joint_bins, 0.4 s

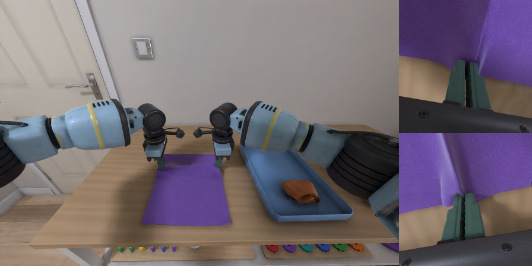R joints 128 15 -91 69 90 -88 -37, 631 -76 805, 5 0 -100, 100 2 5, 3. L joints 134 25 -103 76 98 -82 -38, 626 149 804, 4 0 -100, -100 -3 -4, 4. Torso joints 265. Base. Head 0 32. Camera 246 0 1187, 85 0 -53, 0 -100 0

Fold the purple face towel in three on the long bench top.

136 145 132 172 122 127 156 4 139 144 131 168 119 130 153 0 128 128 128 128 128 128
